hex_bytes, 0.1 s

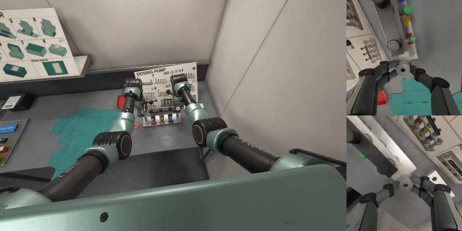R 30 688 494, 1 100 0, 53 0 85, 22, tips 0 -19 145, 12 22 146, -12 20 147. L -193 688 466, 0 100 0, -17 0 -99, 22, tips 0 19 146, 12 -21 146, -12 -20 147. Base. Head -7 57. Camera 806, 0 84 54, 100 0 0

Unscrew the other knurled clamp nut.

7FA8007FD80380B544F2C8008008008008008008008008008057FF7FE7F97FE551F29800800800800800800800800800800800800800800
